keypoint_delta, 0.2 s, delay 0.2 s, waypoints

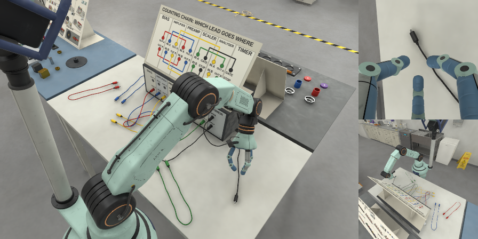R 248 835 531, -9 81 -59, -13 57 81, 30, tips 0 -23 147, 20 12 146, -20 12 147. Base. Camera 925, 0 72 69, 100 0 0

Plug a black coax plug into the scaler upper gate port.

R517526499464469481484488478i500500500m500500500 B500500500
